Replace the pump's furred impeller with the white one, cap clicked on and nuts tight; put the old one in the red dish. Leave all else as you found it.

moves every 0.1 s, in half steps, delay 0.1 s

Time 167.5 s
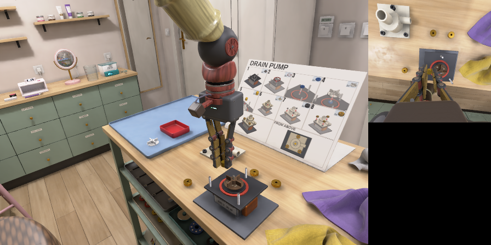C525 R513590378500600499574499433013e452447333

R459556583503472500500
R463562577503476500500
R471566558502480501500
R481566538502486501500
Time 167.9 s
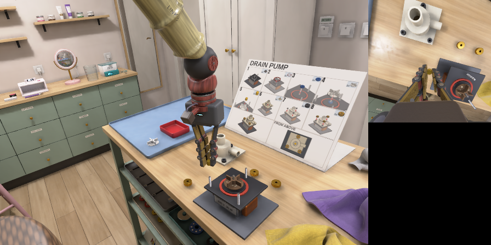C525 R505601396500600499586499449013e453455345

R491552516
R496532502503498500500
R500510497
hold
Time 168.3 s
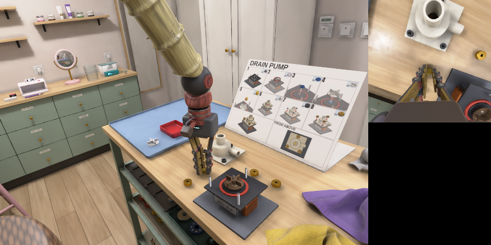C525 R502613402500600499589500454013e455462352

hold
hold
R501498498
hold
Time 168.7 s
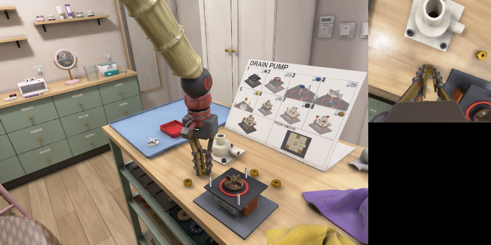C525 R502613402500600500589500454012e455462352

R502498497
hold
hold
hold
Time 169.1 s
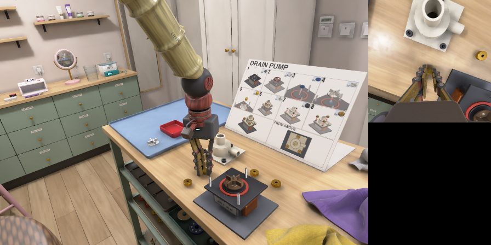C525 R502613402500600500589500454012e456463352

R500496497500500500514
R500496497500500500512
hold
hold
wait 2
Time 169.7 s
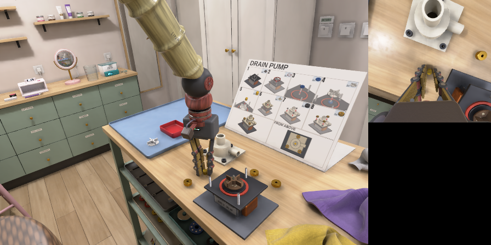C525 R502613402500600500589500454021e456463352

hold
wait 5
R500476493500498500521
R503452485500496500500
R513428468501490498500
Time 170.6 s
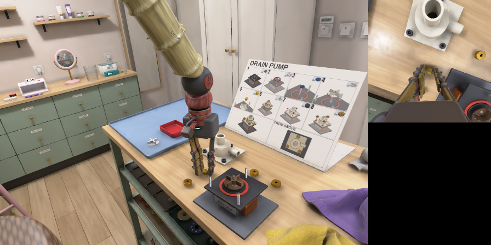C525 R502611401500600500589500455025e455462352

R521420446500484500500
R530420429500480500500
R535426419499476502500
R538438412499474502500
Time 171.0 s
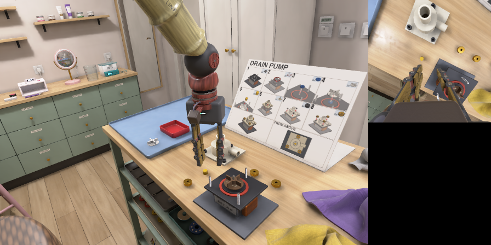C525 R507596390501600501594500466045e452452341

R540446411498472499500
R538458412498472499500
R533470421498474499500
R523492443497482500500
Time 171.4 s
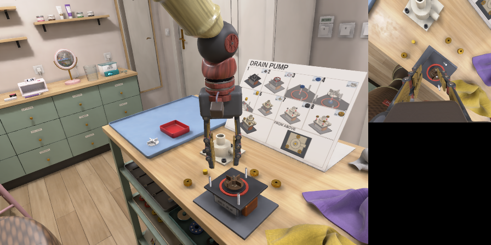C525 R514586373500600501599500484046e450445330

R513508468497490500500
R505512486
hold
hold
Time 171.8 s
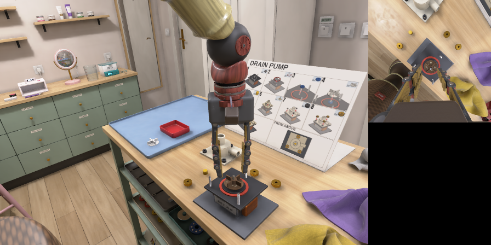C525 R517587367500600500600500491046e452445326

hold
hold
hold
hold
hold
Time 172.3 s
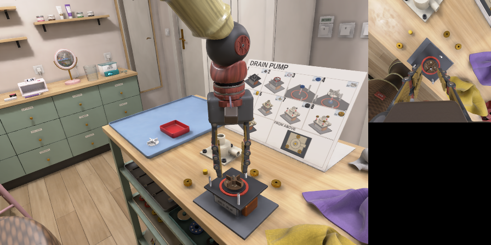C525 R517587367500600500600500491046e452445326

hold
R500508500500498500500
R500520500
R500530500
R500530500
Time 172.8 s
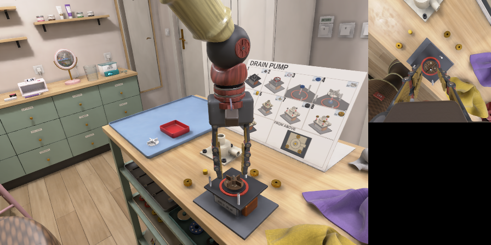C525 R517589368500600500600500492046e453446327

R498524499
R500516497
R498506496
hold
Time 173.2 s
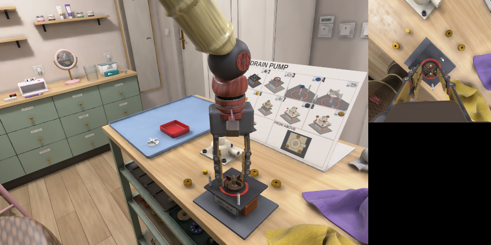C525 R518595368500600500600500492046e456449329

hold
R498496499501500498472
Re510500510
hold
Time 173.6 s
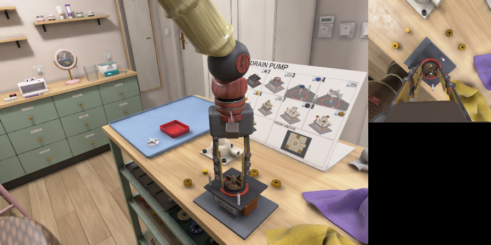C525 R517595368500600500600500492046e456449329

hold
hold
hold
hold
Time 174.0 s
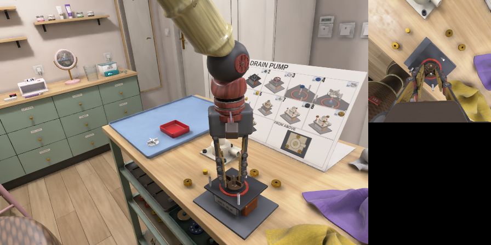C525 R517595368500600500600500492029e456449329

hold
hold
hold
R500496497
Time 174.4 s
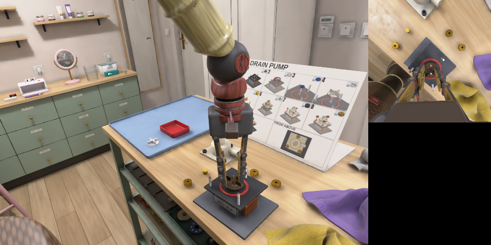C525 R517595368500600500600500492028e456449329

R500484497
R500468497
R498456499
R498458499
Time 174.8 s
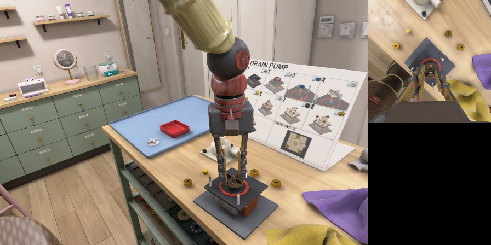C525 R517592368500600500600500492027e455447328

R498472499
hold
hold
hold
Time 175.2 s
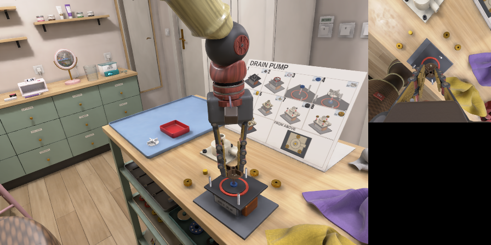C525 R517587368501600500600499492027e452445327

hold
R491494516
R482494539500502500500
R472494568500504500500
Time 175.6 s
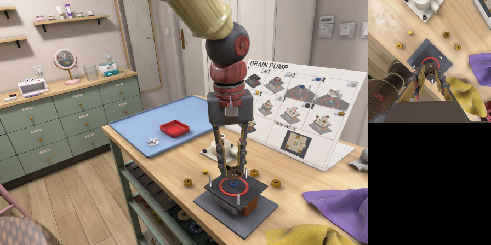C525 R517587369500600500600500492027e452445327

R462494588500506500500
R457494599500508500500
R456496601502508501500
R458498602503506502500
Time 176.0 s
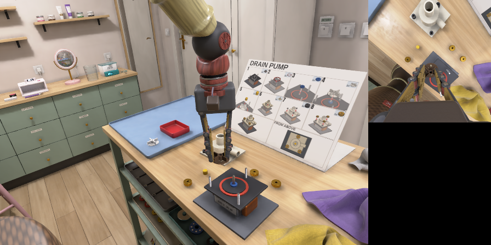C525 R510586385501600499599499487027e450447335

R459498601503506502500
R459498601502506501500
R458498602503508500500
R458500602503508500500
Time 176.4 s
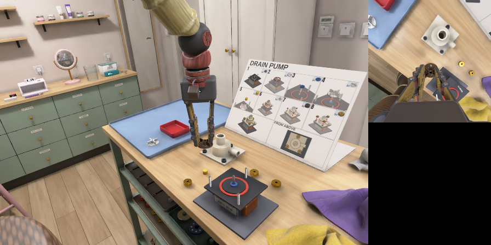C525 R502587406500600499599500483027e447450346

R457502599502508501500
R459502601502506501500
R460502602502506501500
R459506601503506500500
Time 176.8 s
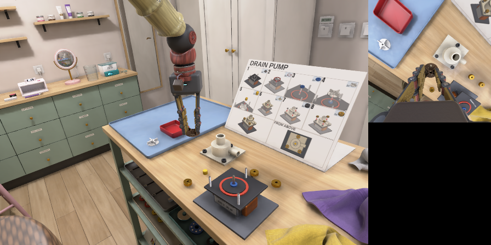C525 R494588428500600499597499478027e445456357

R459508601503508500500
R457508599503508500500
R459510601503508502500
R460514599503506502500
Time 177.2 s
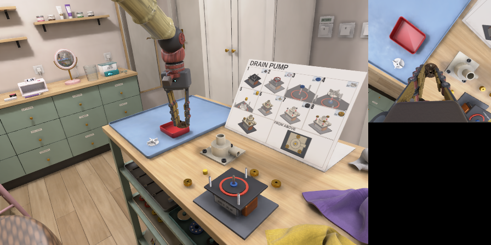C525 R485590449501600499596499473027e442465370

R461520597503506500500
R462528593503506500500
R464534582503506500500
R477540554
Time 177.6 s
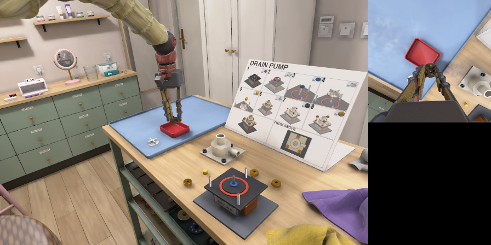C525 R477594470500600499595499468027e440477382

R488536528503502500500
R498522506
hold
hold
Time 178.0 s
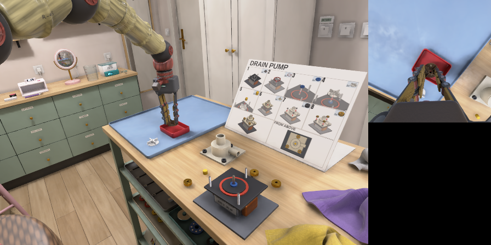C525 R474602478500600500594500466027e439486388

hold
hold
hold
hold
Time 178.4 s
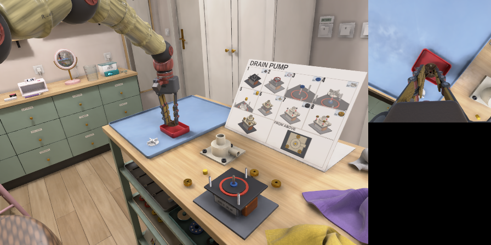C525 R474602478500600500594500466027e439486388

hold
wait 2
R500516497
R501534498
R502540497
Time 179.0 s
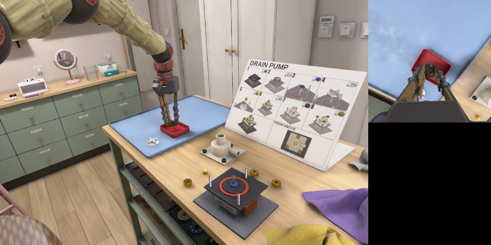C525 R474603478500600500594500466027e439487389

R501526498
R501510496
R498500496
hold
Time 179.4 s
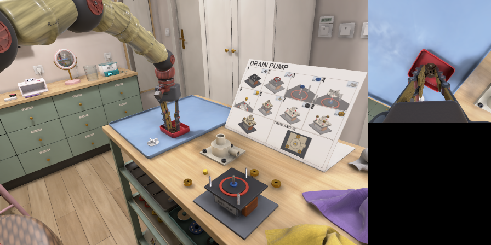C525 R475610478500600500594500466027e440491390

hold
R500496497500500500515
hold
hold
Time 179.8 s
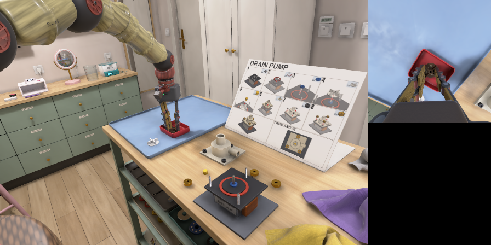C525 R474610478500600500594500466027e440491390

hold
hold
hold
hold
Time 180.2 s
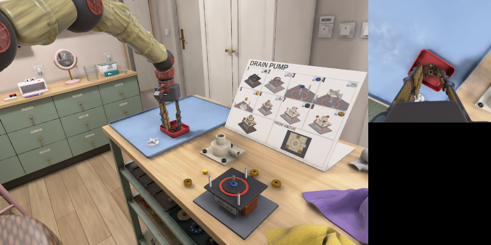C525 R474610478500600500594500466042e440491390

hold
R500478497
R500462497
R496452492
R485460480500496500504
R466470464500492500500
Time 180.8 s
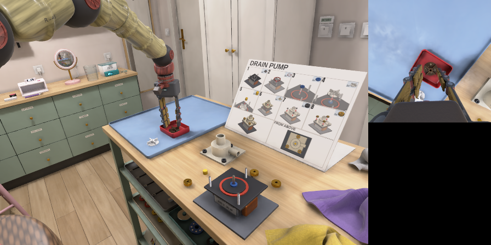C525 R474605478501600500594500466042e439487389

R449480447499488502500
R435490432499486502500
R430494429500484500500
R435502432500484500500
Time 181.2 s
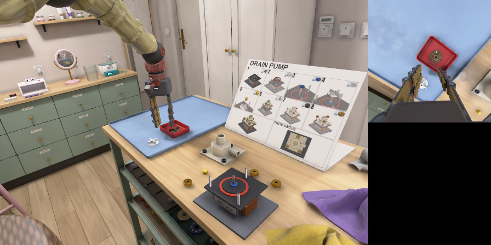C525 R465601469500600500596500473046e434476383

R445510442499486502500
R463518462499490502500
R481520479
R494514491
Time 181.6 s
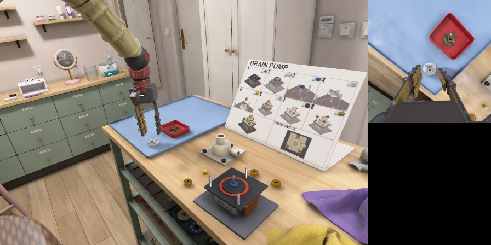C525 R454603458500600501599500483046e429468377

hold
hold
hold
hold
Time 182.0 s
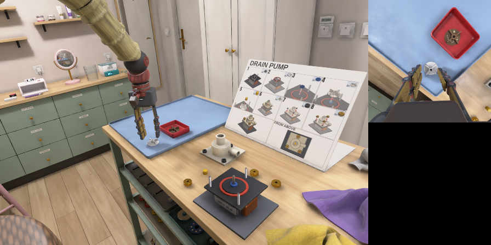C525 R453605457500600500599500483046e429469378

hold
hold
hold
R501510496500498500500
R501524496
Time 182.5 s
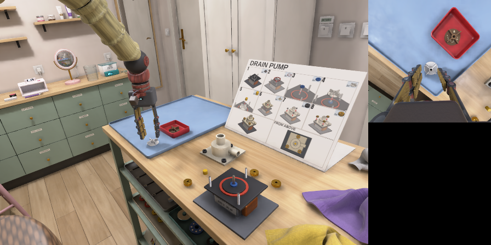C525 R453605457500600500599500483046e429469378

R501528496
R500520497
R500508497
hold
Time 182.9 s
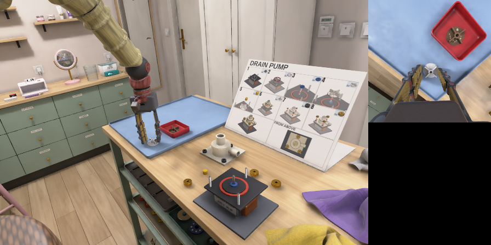C525 R453611457500600500599500484046e429472379

hold
R501496496500500500472
hold
hold
hold
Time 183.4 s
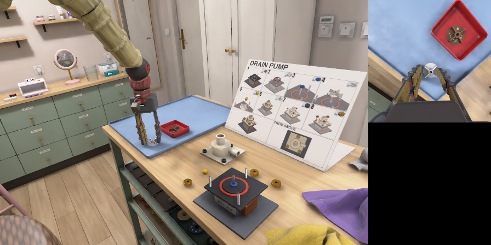C525 R454611456500600500599500484046e429472380

hold
hold
hold
hold
hold
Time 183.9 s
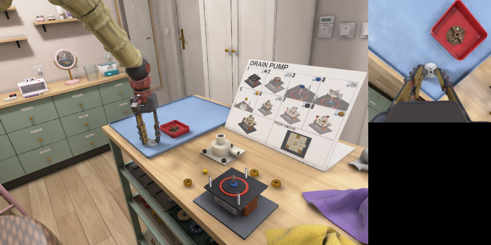C525 R454611456500600500599500484037e429472380

hold
hold
hold
R500494497
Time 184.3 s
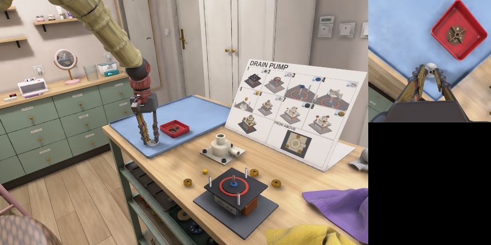C525 R454611456500600500599500484028e429472380

R500488497
R500482497
R500476497
R500476497
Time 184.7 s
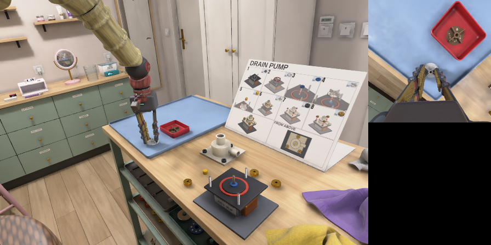C525 R454610456500600500599500484027e429471379

R500482497
hold
hold
hold
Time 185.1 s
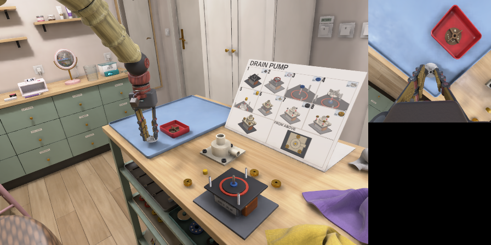C525 R453607456500600500599500484027e429470378

R511490481
R526482460500498500500
R545472436
R556466420500498500500
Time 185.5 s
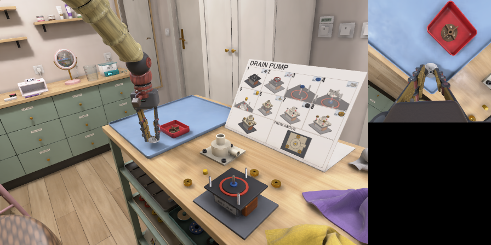C525 R457605452500600500599500485027e430468376

R564464408500498500500
R565466407
R565468407498498499500
R565468407497496498500
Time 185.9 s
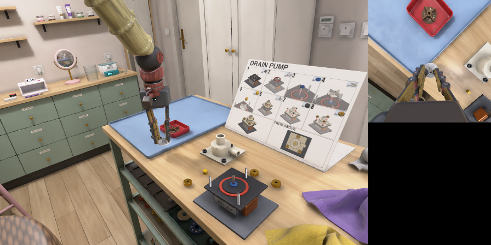C525 R470599434499600501599501486027e435459364

R565466407
R567466405498498499500
R568468406498498499500
R568470406
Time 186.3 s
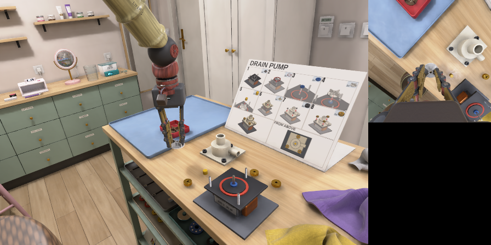C525 R481594418500600501599500488027e439452352

R568470406498498499500
R567470405498496499500
R567472405
R568474403
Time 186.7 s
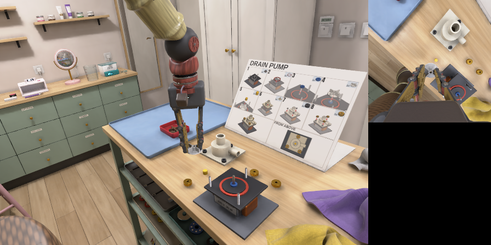C525 R496587397500600501600500490027e443447341

R569476404498498499500
R569480404
R564488408497496500500
R559498416
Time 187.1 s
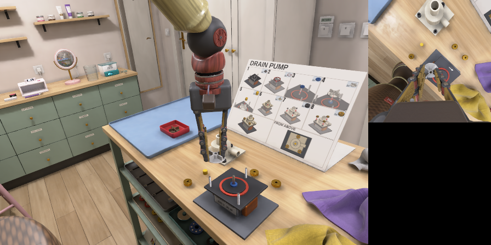C525 R510584378500600501600501491027e447444331

R543510442497498498500
R523522467
R506518487
hold
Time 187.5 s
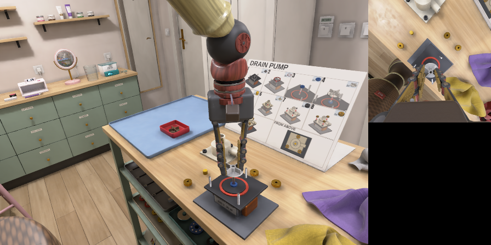C525 R517587367500600500600500493027e452445326

hold
hold
hold
hold
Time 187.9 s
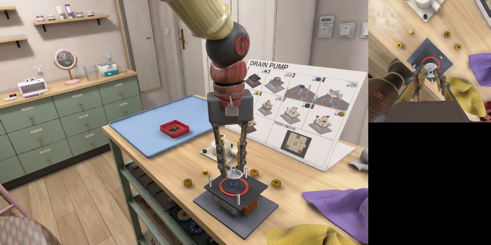C525 R517587367500600500600500493027e452445327

hold
hold
R500496497
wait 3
R498504499
R498512499
R497516498
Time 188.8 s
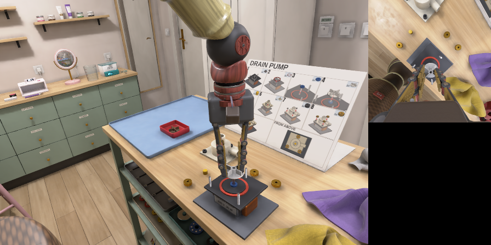C525 R517587367500600500600500493027e452446327

R500512497
R498506496
hold
hold
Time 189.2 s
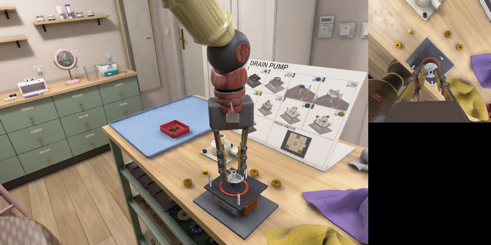C525 R517590367500600500600500493027e453447328

hold
R498508499
R498518499
R498524499
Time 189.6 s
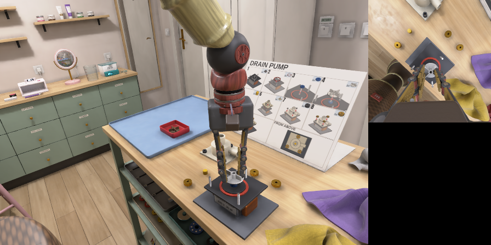C525 R517591367500600500600500493027e454447328

R500518497
R500508497
hold
hold
